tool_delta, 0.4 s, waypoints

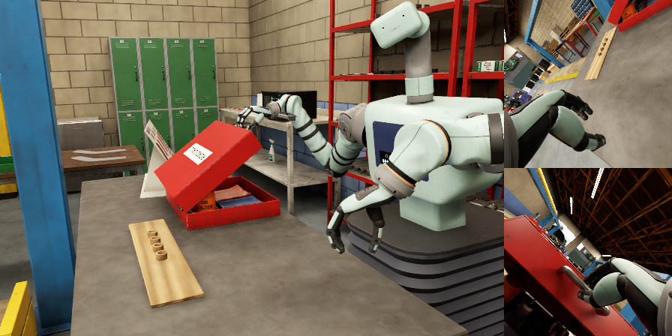R -33 172 1393, -62 74 -25, -69 -67 -28, 3, tips 13 36 103, 18 51 105, 4 51 105. L 168 283 627, 0 100 0, 98 0 -21, 38, tips 13 -14 105, 18 -65 105, 3 -65 105. Base. Camera 448, -1 22 97, 100 3 0

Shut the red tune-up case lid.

R500483498500499500497t501519490i499486495m500494497 L500502500500500500501t500500500i500501500m500500500 B500501500
